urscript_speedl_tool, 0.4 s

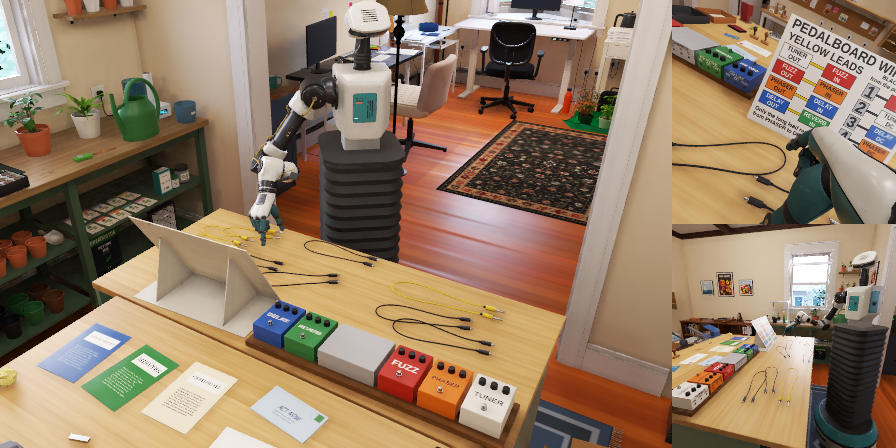R -209 932 1634, 23 97 -12, -46 0 -89, 68, tips 15 -10 124, 16 103 125, 7 44 74, -10 40 66, -21 39 60. Base. Camera 1051, 0 48 88, 100 0 0

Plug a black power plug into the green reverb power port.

speedl(in_tool([0.110, 0.009, 0.052, 0.11, 0.11, -0.28]), a=5)
rq_move(156)
set_thumb([0.000, 0.033, 0.001])
set_index([0.000, -0.037, 0.001])
set_middle([0.000, 0.000, 0.000])
set_ring([0.000, 0.000, 0.000])
set_little([0.000, 0.000, 0.000])
set_base([0.000, 0.000, 0.000])
